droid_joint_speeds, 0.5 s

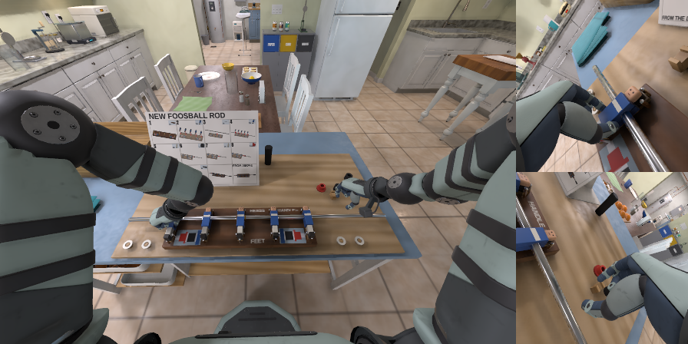R joints 151 5 -33 128 -39 3 -42, 441 -289 933, -1 0 -100, 94 35 -1, 22, tips 12 15 104, 12 63 105, 5 36 62, -8 34 55. L joints 134 8 31 125 69 -17 91, 394 272 892, 3 5 -100, 2 -100 -5, 9, tips 13 -25 104, 13 -55 105, 5 -38 53, -9 -36 47. Torso joints 680. Base. Camera 133 -4 1413, 68 -1 -73, -2 -100 0

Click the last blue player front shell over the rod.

[0.00, 0.00, 0.00, -0.01, 0.00, 0.00, 0.01, 0.73, 0.000, 0.000, 0.000, 0.000, 0.000, 0.000, 0.000, 0.000, 0.000, 0.000, 0.000, 0.000, 0.00, 0.00, 0.00, -0.01, 0.00, 0.00, 0.00, 1.00, 0.000, 0.000, 0.000, 0.000, 0.000, 0.000, 0.000, 0.000, 0.000, 0.000, 0.000, 0.000, -0.001, 0.000, 0.000, 0.000]
